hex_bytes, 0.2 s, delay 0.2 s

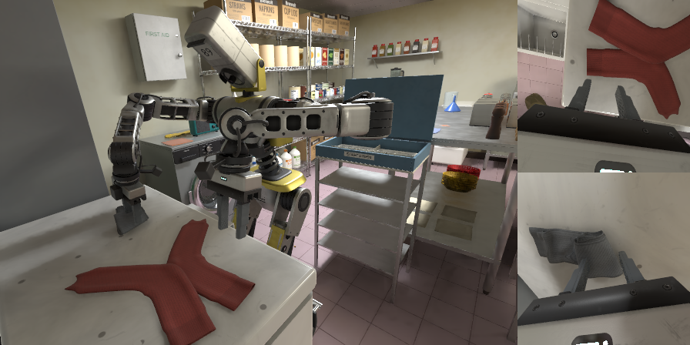R -417 371 708, -17 97 15, 73 23 -64, 54. L -74 283 457, -12 98 -13, -73 1 68, 45. Base. Camera 1266, -2 34 94, 100 6 0

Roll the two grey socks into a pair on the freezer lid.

7FF80180A80080080082B80080080080080080096E800800800
